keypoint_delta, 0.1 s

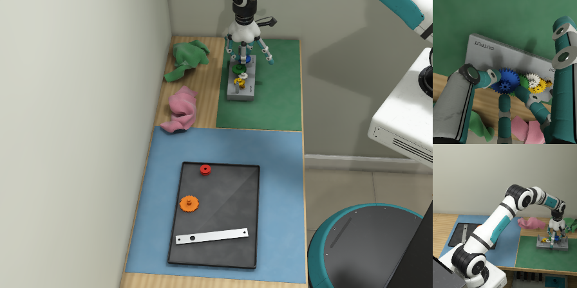R 59 1212 1372, 0 100 0, -63 0 -77, 28, tips 0 -23 147, 93 -30 144, 13 19 147, -13 17 147, -99 -33 140. Camera 1307, -2 78 63, 100 3 0

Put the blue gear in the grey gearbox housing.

R500501500491500489510500512t500512494i500500500m494491495r506493496l500500500
